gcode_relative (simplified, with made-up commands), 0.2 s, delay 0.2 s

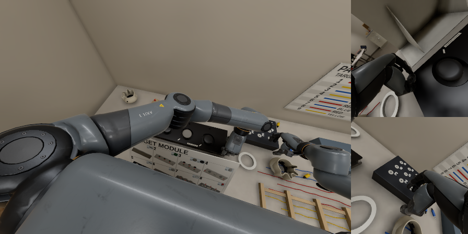R 451 -399 107, 0 1 -100, 100 2 0, 52, tips 17 12 124, 27 81 124, 6 81 125, -13 40 67. L 378 -176 57, 0 -1 -100, 99 -12 0, 11, tips 16 -27 123, 25 -65 125, 6 -44 67, -13 -41 60. Base. Head 17 57. Camera 117 20 684, 52 16 -84, 29 -96 0

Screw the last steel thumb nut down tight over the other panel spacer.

T1 G91 G1 X0.0 Y0.0 Z0.0 A0.0 B0.0 C0.0 S51.5
T2 G91 G1 X0.0 Y0.0 Z0.0 A0.0 B0.0 C0.0 S14.8
T2 M100 (thumb) -0.1 2.9 0.5
T2 M100 (index) 0.1 -3.8 0.3
